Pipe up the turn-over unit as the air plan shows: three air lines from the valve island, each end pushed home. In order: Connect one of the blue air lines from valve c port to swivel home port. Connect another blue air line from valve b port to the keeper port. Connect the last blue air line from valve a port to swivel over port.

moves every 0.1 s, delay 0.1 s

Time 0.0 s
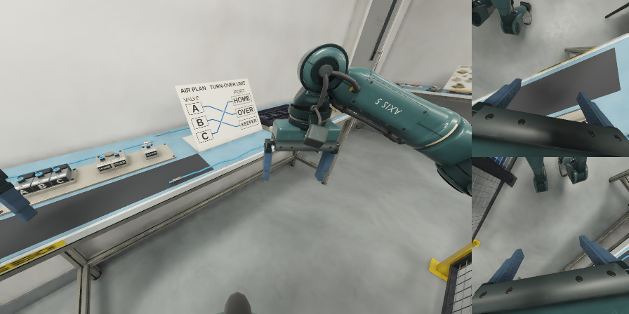C533 R533560319500600500400500500110e598537299 L383569299501600499400501500110e367534228 E501533

hold
R500498500 L500498500
R500493500e500493500 L500493500e500493500
R500486500e500486500 L500486500e500485500
R500480500e500480500 L500480500e500479500
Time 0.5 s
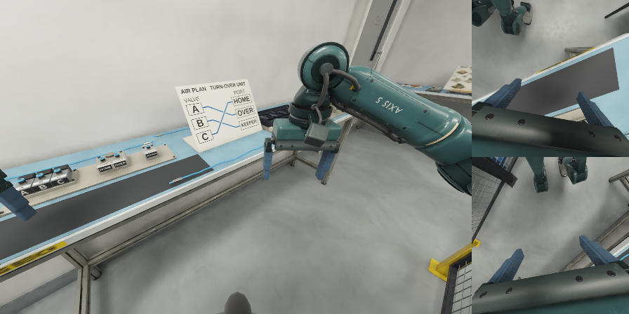C533 R533560319500600500400500500110e598537299 L383569299501600499400501500110e367534228 E501533

R500476500e499477500 L500476500e500479501
R500476500e499478500 L500476500e500482502
R500480500e499481500 L500480500e500484501
R500485500e500485500 L500485500e500485500
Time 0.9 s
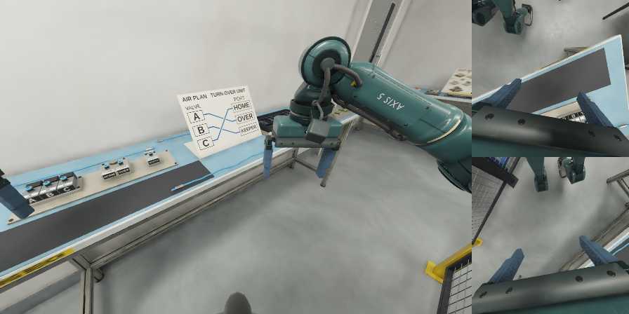C533 R533558319500600500400500500110e598536299 L383567299501600499400501500110e367535229 E501533

R500485500e500485500 L500485500e500486500
R500485500e500485500 L500485500e499485500
R500482500e500482500 L500482500e500482500
R500483500e500482500 L500483500e500481500
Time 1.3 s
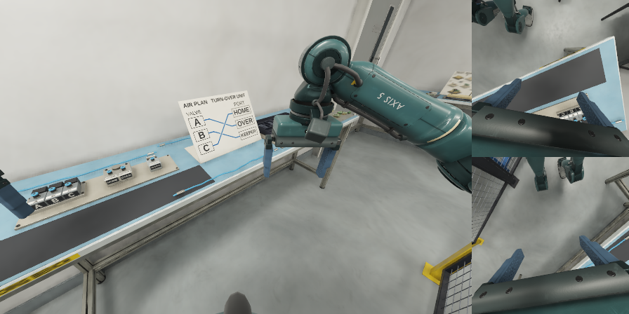C533 R533558319500600500400500500110e598537299 L383568299501600499400501500110e367535229 E501533

R500481500e500481500 L500482500e500481500
R500480500e500480500 L501480501e500481501
R500481500e500481500 L500481500e500481500
R500483500e500483500 L500482500e500482500
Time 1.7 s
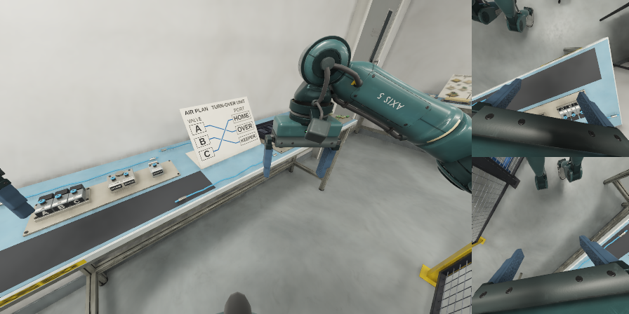C533 R533558319500600500400500500110e598536299 L383567299501600499400501500110e367535229 E501533

R500483500e500483500 L500482500e500481500
R500485500e501483500 L500485500e500480499
R500490500e502486499 L500490500e500481497
hold
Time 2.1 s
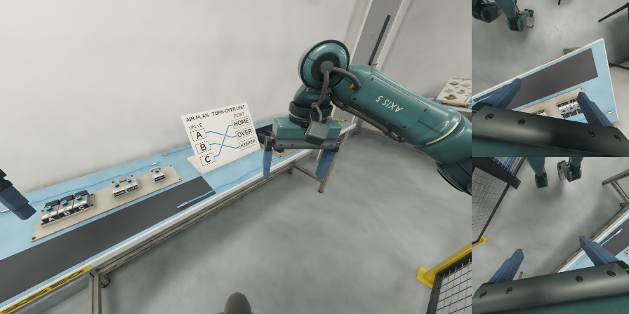C533 R533560319500600500400500500110e598537299 L383569299501600499400501500110e367535229 E501533

hold
hold
hold
hold
B501500500
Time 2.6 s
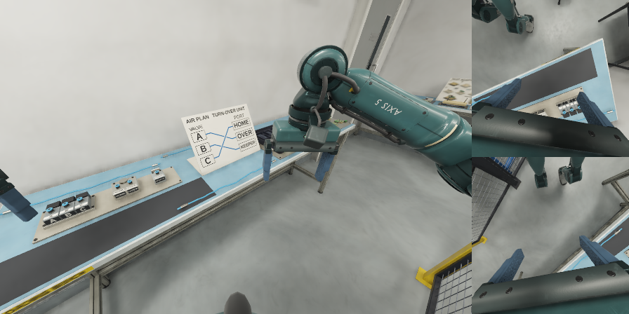C533 R533560319500600500400500500110e598537299 L383570299501600499400501500110e367534228 E501533

B508502500
B520505500
B533508500
B544511500
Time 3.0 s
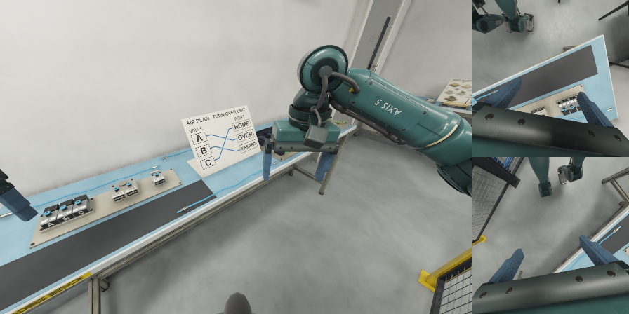C533 R533560319500600501400500500110e598537298 L383569299500600499400500500110e367534227 E501533

B552513501
B558514501
B561515500
B562515500
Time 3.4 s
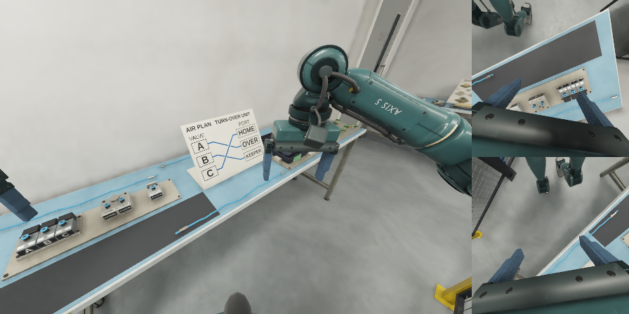C533 R533560319500600501400500500110e599537295 L383570299501600499400501500110e368534225 E501533

B559514500
B554513501
B545511501
B536509500
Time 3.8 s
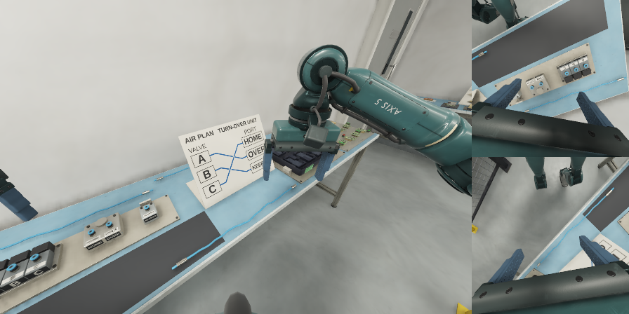C533 R533560319500600500400500500110e599537295 L383570299501600499400501500110e368534225 E501533

B525506500
B513503500
hold
B500500500
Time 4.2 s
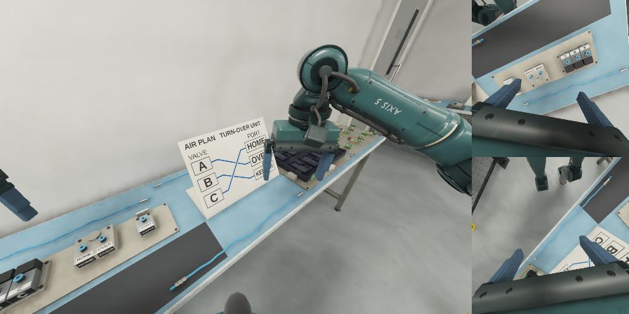C533 R533561319500600500400500500110e598537298 L383570299501600499400501500110e367534227 E501533

B501501500
B503501500
B504501500
B505501500
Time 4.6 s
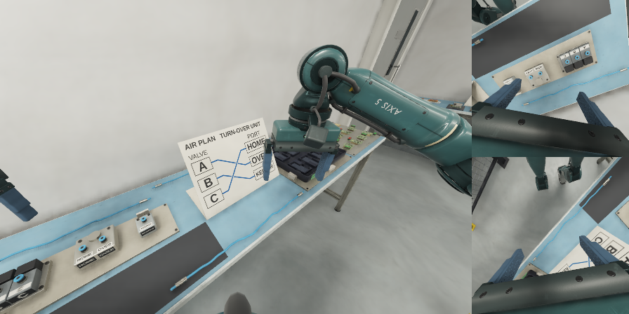C533 R533560319500600500400500500110e598537298 L383570299501600499400501500110e367534228 E501533

B506502500
B507502500
B507502500
B507501500
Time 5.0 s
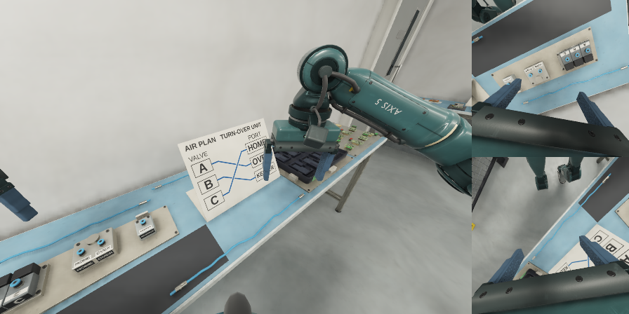C533 R533560319500600500400500500110e598537299 L383570299501600499400501500110e367534228 E501533

B508502500
B509502500
B509502500
B510502500
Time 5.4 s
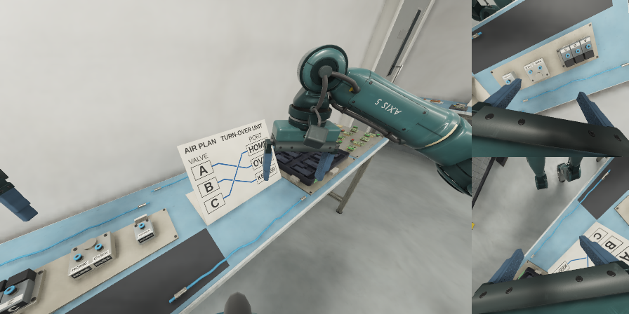C533 R533560319500600500400500500110e598537298 L383570299501600499400501500110e367534227 E501533

B510503500
B510503500
B510502500
B510502500
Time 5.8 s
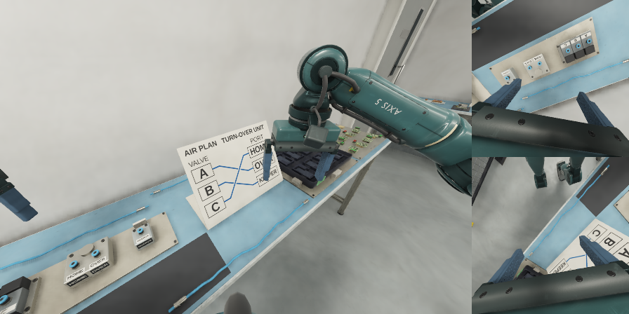C533 R533560319500600500400500500110e598537298 L383570299501600499400501500110e367534227 E501533

B511503500
B511503500
B510502500
B510502500
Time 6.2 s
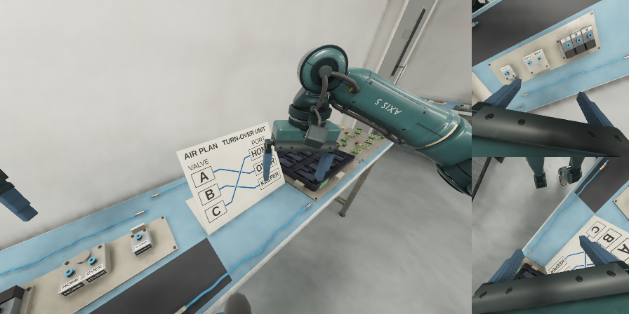C533 R533560319500600500400500500110e598537298 L383570299501600499400501500110e367534227 E501533

B510503500
B509503501
B509502501
B508502500
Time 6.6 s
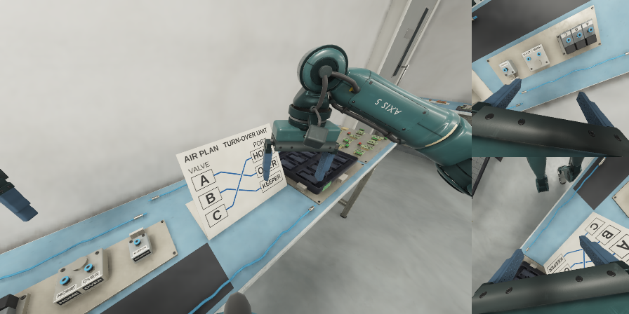C533 R533560319500600500400500500110e598537298 L383570299501600499400501500110e367534228 E501533

B508502499
B507502500
B507501500
B506501500
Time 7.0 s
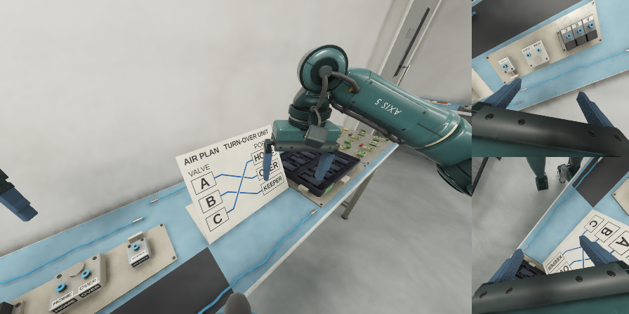C533 R533560319500600500400500500110e598537298 L383570299501600499400501500110e367534228 E501533

B505501500
B504501500
B503501500
B502501500
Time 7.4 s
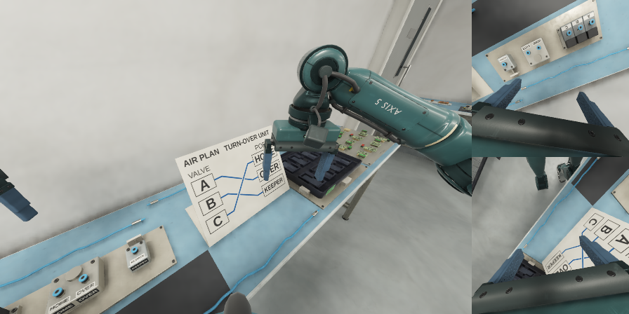C533 R533560319500600500400500500110e598537298 L383570299501600499400501500110e367534228 E501533

hold
hold
hold
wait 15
E508503
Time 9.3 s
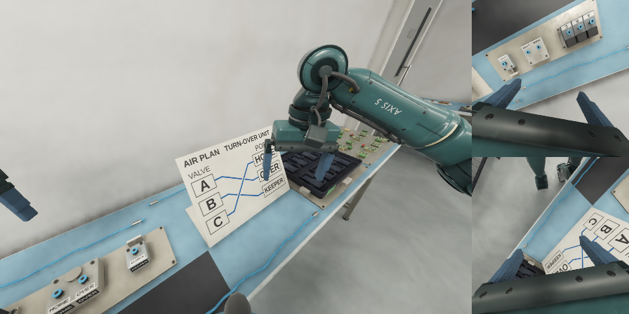C533 R533560319500600500400500500110e598537299 L383570299501600499400501500110e367534228 E501533

E531510
E564520
E597530
E620537
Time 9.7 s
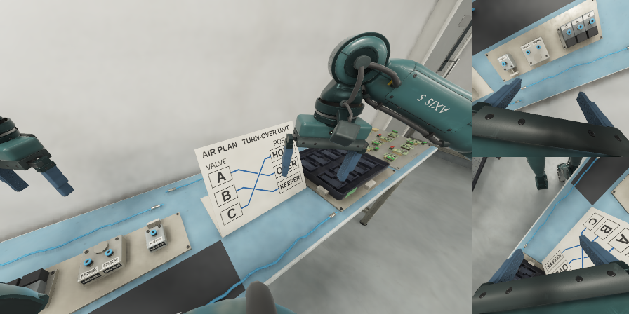C536 R547559313500600500401500516110e608536282 L396568317500600499401501516110e369533250 E510536

E628540
E618537
E592529
E557518
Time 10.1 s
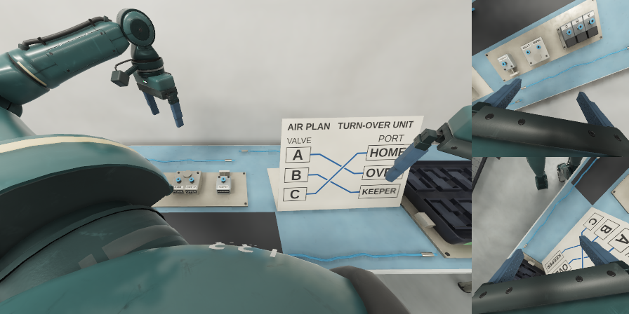C545 R584556280500600500423500563110e621532223 L455565360500600499422501563110e398529315 E540545

hold
hold
hold
hold
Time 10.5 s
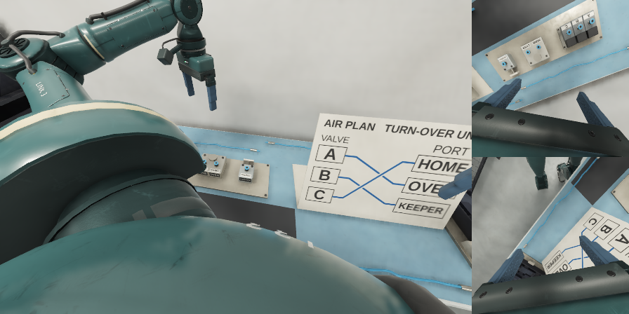C548 R590555268500600500432500574110e619531206 L474564365500600499432501574110e411528329 E548548

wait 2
L504503501500502501460
L508507502499505503460
L512511504499507504460
L514513504499509505460
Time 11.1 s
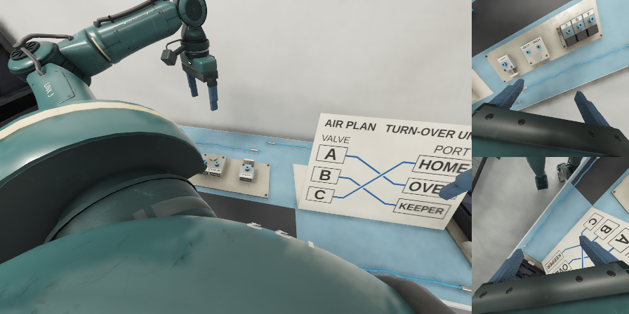C548 R590555268500600500433500574110e619531206 L475565366498600498435500576096e413531332 E548548

L514511504499509505460
L512509503498507505460e519517515
L510508503499506504465e514507511
Re499500500 L511509503499507504500e513500509
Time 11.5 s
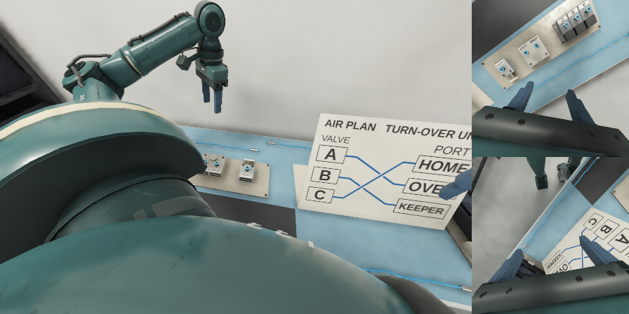C548 R590555268500600500433500574110e619531206 L481571367490599497445497583060e422541339 E548548

L515512504499510506500e517499512
L519514505499512507500e522499514
L520516507498513507500e525499514
L521515508498513507500
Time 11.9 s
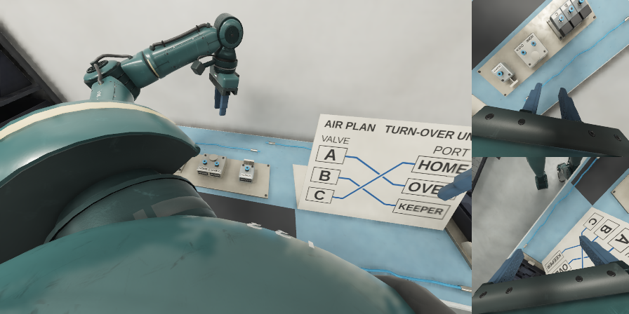C548 R590555268500600500433500574110e619531206 L488576369481598497458495590034e430541344 E548548

L521515507498512507500e528501512
L522516506498512507500
L523516506498513507500e531500510
L523517506498513508500
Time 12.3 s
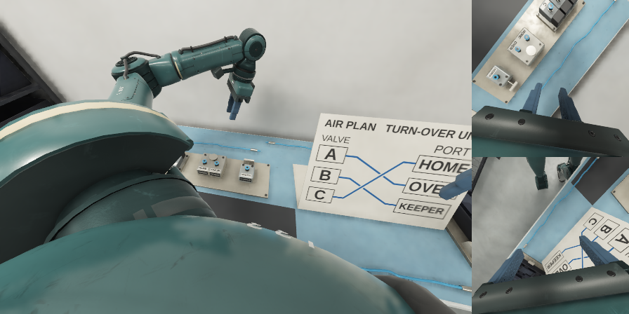C548 R590555268500600500433500574110e619531206 L497582373470596498476494597034e442541349 E548548

L522515507499513507500e531499507
L521516507498513507500e530495505
L521515509498512507500e531492504
L521516508498512507500e531492503
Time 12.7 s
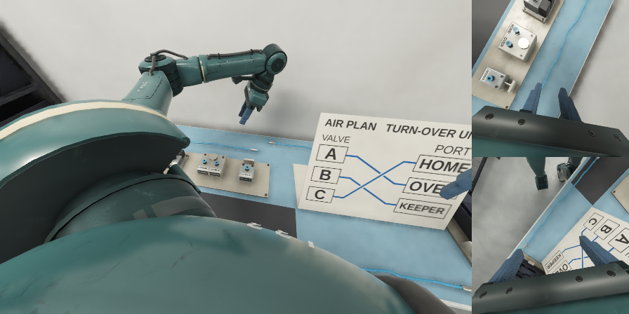C548 R590555268500600500433500574110e619531206 L506589376459591502496496600034e456540353 E548548

Re500502500 L520515507499511506500e530493501
L517512506499510505500
L513509505499508504500e520498499
L509506503499505503500
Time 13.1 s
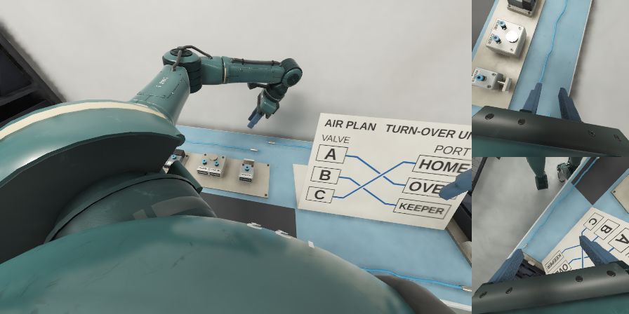C548 R590555268500600500433500574110e619531206 L514594378452588506511499599034e470538353 E548548

L504503501500503501500
hold
hold
hold
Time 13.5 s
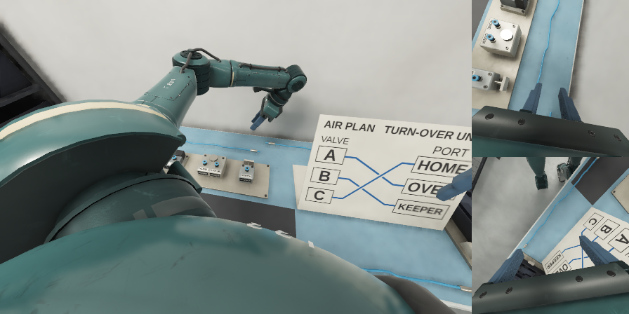C548 R590556268500600500433500574110e619532206 L517598380450586509518500598034e473539353 E548548

L504502501
L507505501
L511508501
L514510501
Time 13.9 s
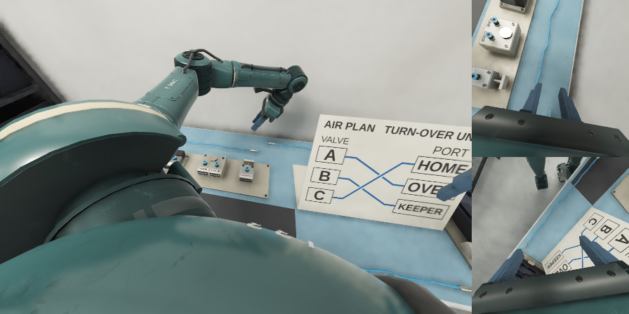C548 R590556268500600500433500574110e619532206 L519599380450586509518500598034e475539353 E548548

L517512502
L518513503
L519514503
L519514502
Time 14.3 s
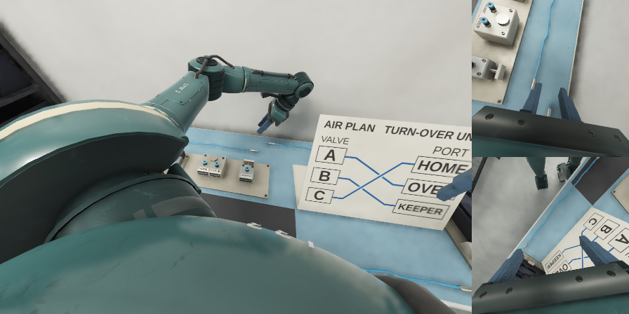C548 R590556268500600500433500574110e619532206 L525604381450586509518500598034e483542351 E548548

L520515501
L520514502
L518512501501499499500
L516511501
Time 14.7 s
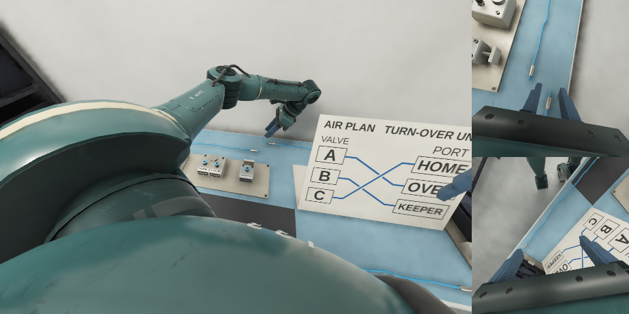C548 R590556268500600500433500574110e619532206 L534610382450586509518500598034e494546348 E548548

L512509501
L508506500
L504503500
hold
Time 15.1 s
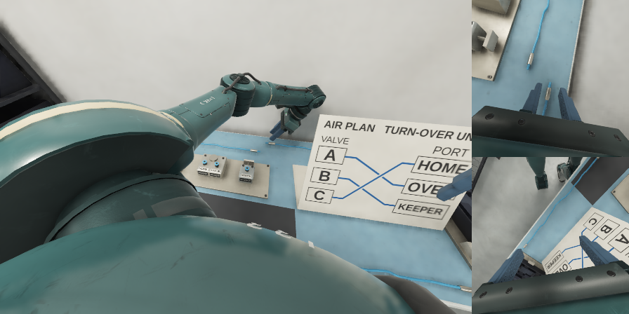C548 R590556268500600500433500574110e619532206 L539614382450586509517500599034e501549345 E548548

hold
hold
L501505501
L502510501
L503513500499501501500
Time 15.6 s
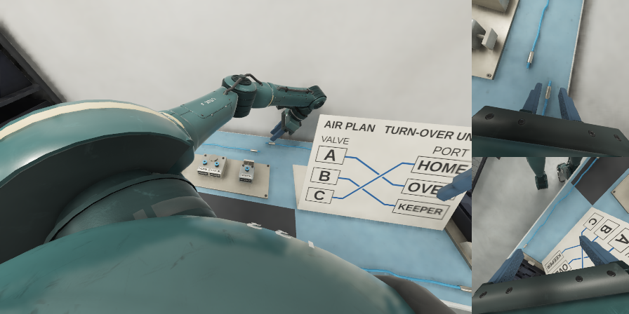C548 R590556268500600500433500574110e619532206 L540615382450586509517499599034e502549344 E548548

L503513500
L503513500
L503512500
L502508500
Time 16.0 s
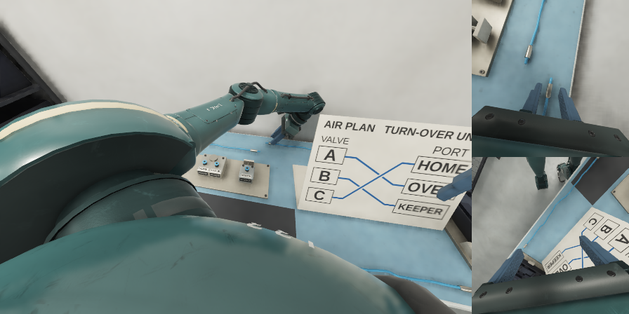C548 R590556268500600500433500574110e619532206 L541620382450586509518501598034e506553341 E548548

hold
hold
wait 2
L500501500
hold
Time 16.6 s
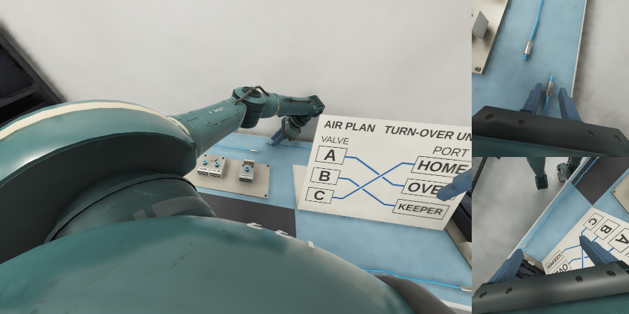C548 R590556268500600500433500574110e619532206 L542622382450586509518500598034e507554340 E548548

L499502499
L499502499
hold
L500502500
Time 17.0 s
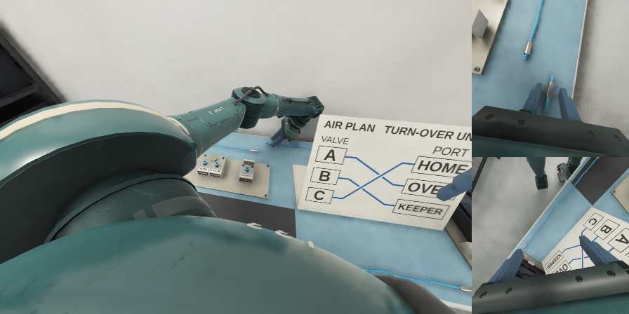C548 R590556268500600500433500574110e619532206 L541623382450586509518500598034e507554340 E548548

hold
L500502500
hold
L500501500
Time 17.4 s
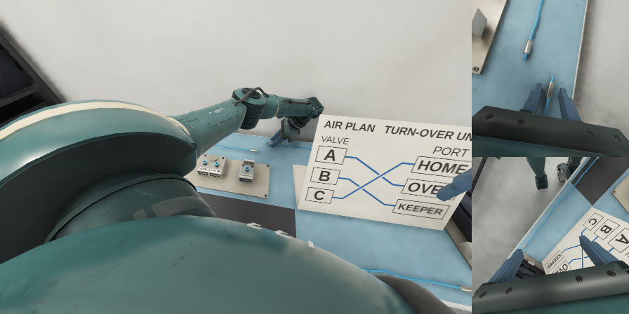C548 R590556268500600500433500574110e619532206 L541624382450586509518500598034e507555340 E548548

L500502499
L499502499
L499502500
hold
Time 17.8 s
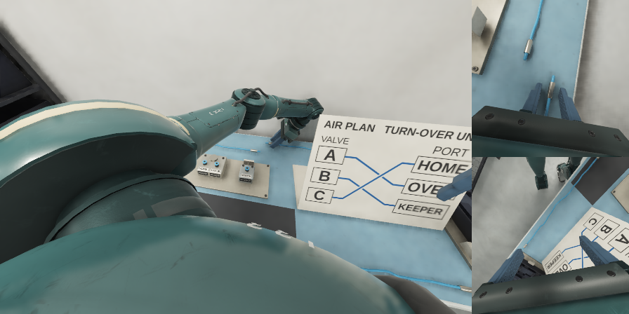C548 R590556268500600500433500574110e619532206 L541624382450586509518500598034e507555340 E548548

L499502500
L500503500
L500500500
hold
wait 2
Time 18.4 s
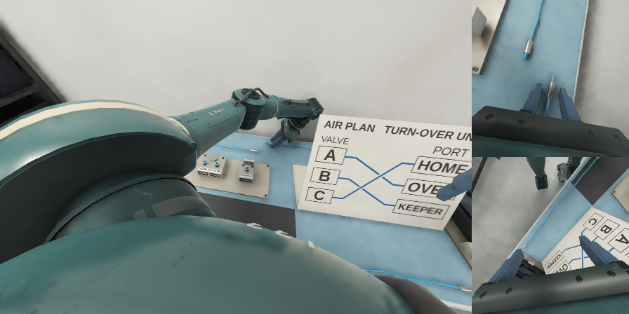C548 R590556268500600500433500574110e619532206 L541624382450586509518500598033e507555340 E548548

hold
hold
L500500500500500500466
hold
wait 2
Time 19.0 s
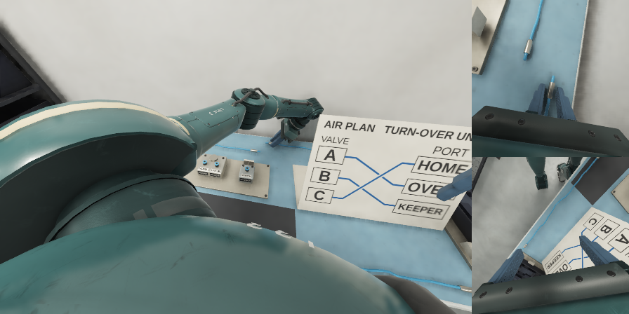C548 R590556268500600500433500574110e619532206 L541624382450586509518500598018e507555340 E548548

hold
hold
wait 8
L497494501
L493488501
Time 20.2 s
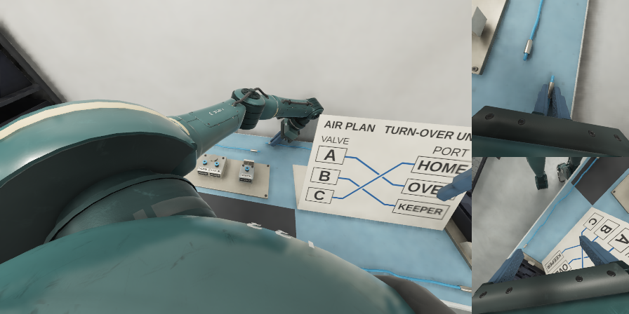C548 R590556268500600500433500574110e619532206 L541624382450586509518500598010e507555340 E548548

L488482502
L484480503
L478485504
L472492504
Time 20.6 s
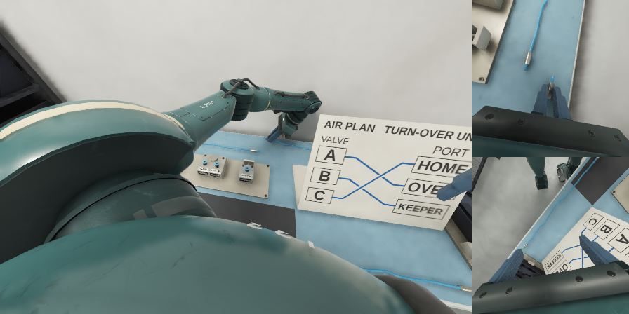C548 R590556268500600500433500574110e619532206 L536618383450586509518500598012e498551345 E548548

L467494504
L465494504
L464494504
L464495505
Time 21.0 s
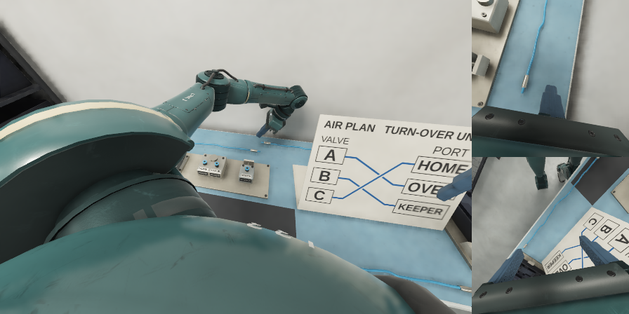C548 R590556268500600500433500574110e619532206 L523614384450586509518500598000e483548351 E548548

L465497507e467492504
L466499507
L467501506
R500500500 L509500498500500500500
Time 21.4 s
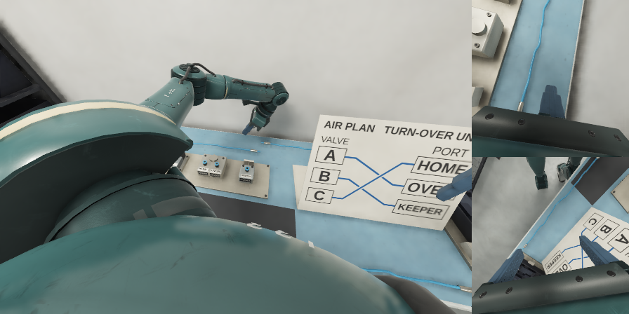C548 R590556268500600500433500574110e619532206 L508613387450586509518500598000e468546353 E548548

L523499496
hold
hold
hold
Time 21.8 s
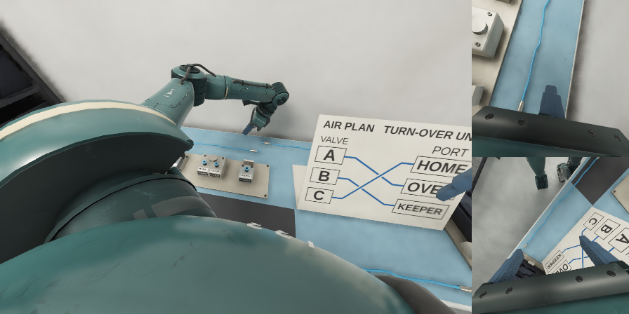C548 R590556268500600500433500574110e619532206 L509613386450586509518500598000e469546353 E548548

L502500499500497499532
L504500498501494499500
L503500498501490498500
L503500497501487497500
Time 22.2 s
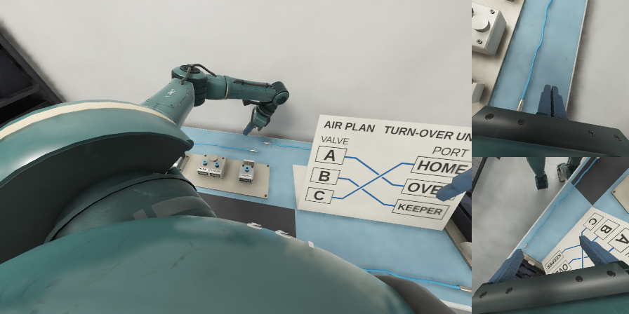C548 R590556268500600500433500574110e619532206 L510613386450586507514499599006e470546353 E548548

L505500497501484497500
L507500496501483497500
L506500496501483497500
L506500495501483496500
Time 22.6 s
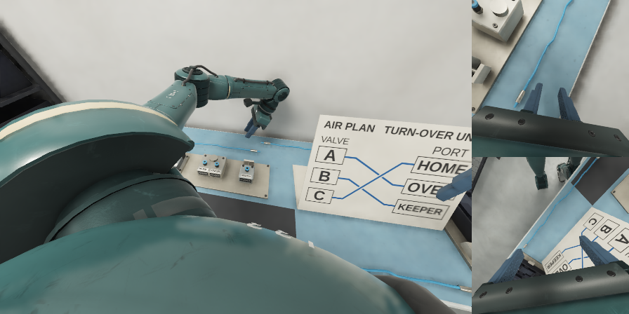C548 R590556268500600500433500574110e619532206 L512613385453588499494498600032e472548353 E548548

L506500496501482496500
L507500498501482496500
L507500498501483497500e502498500
L507500497501483497500
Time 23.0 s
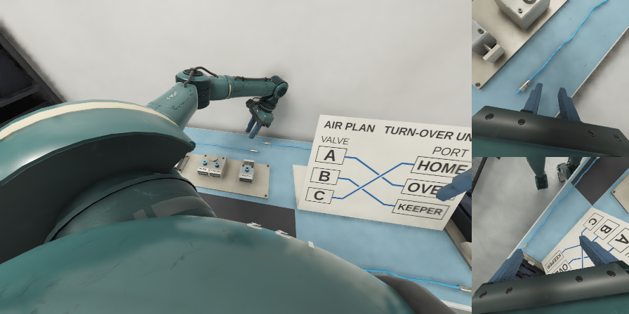C548 R590556268500600500433500574110e619532206 L515613383461591488465497594032e473549352 E548548

L506500497501482496500
L506500497501482496500
L506500498501482496500
L507501498502483497500
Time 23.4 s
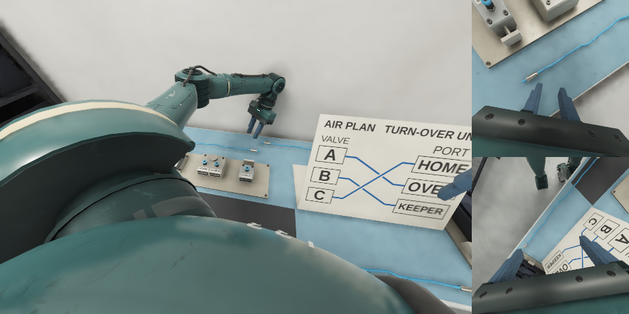C548 R590555268500600500433500574110e619531206 L518612382470593480441498581032e472548352 E548548

L507501498502483497500
L507500498502483497500
L507500499504483498500
L507500500505482499500
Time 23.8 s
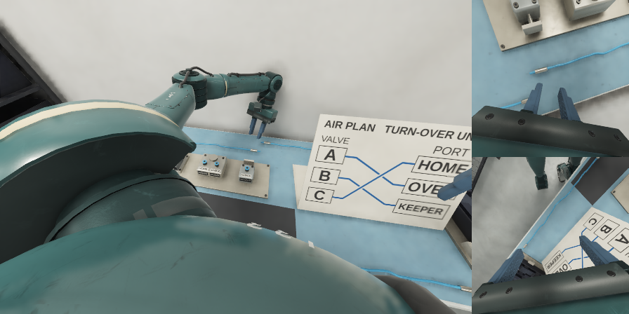C548 R590555268500600500433500574110e619531206 L521613381480595476422499563032e470549352 E548548

L507500500505482499500
L506501500504483499500
L506501500504483499500e495497500
L506502500505483499500
